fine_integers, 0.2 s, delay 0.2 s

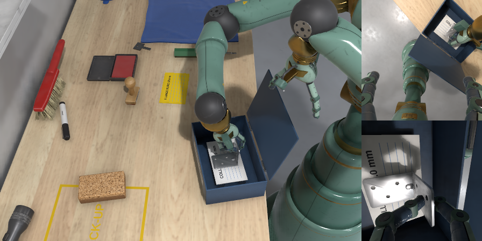R 373 -139 66, -31 20 -93, -79 50 37, 0, tips 0 -1 94, 0 6 96. L 357 -32 312, 0 0 -100, 0 -100 0, 83, tips 0 50 96, 0 -49 97. Camera 818 217 847, -40 -50 -77, -75 66 -4
37286,-13860,6552,14077,-25655,-4940,0,0,-59,9379,0,557,9592,35653,-3200,31212,-31396,1,29,8320,0,4966,9636,0,-4934,9671

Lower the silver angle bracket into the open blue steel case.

37376,-13692,6399,14075,-25657,-4935,0,0,2385,7325,0,-2739,3393,35651,-3203,31212,-31407,0,13,8320,0,4966,9636,0,-4934,9671
